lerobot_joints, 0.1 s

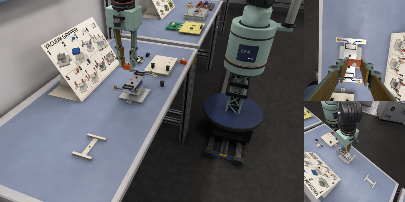R joints 29 56 55 -1 69 153, 913 -504 184, -1 -1 -100, -4 -100 1, 39. Torso joints 155. Base. Camera 1777 -49 682, -75 -29 -59, -36 93 0
{"j1.pos": 29.5, "j2.pos": 56.0, "j3.pos": 54.9, "j4.pos": -0.7, "j5.pos": 69.4, "j6.pos": 152.9, "grip.pos": 22, "t1.pos": 155.0, "forward.pos": 0.0, "left.pos": 0.0, "turn_left.pos": 0.0}

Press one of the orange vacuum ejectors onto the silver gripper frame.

{"j1.pos": 27.7, "j2.pos": 59.3, "j3.pos": 52.2, "j4.pos": -0.3, "j5.pos": 67.8, "j6.pos": 152.0, "grip.pos": 0, "t1.pos": 155.0, "forward.pos": 0.0, "left.pos": 0.0, "turn_left.pos": 0.0}
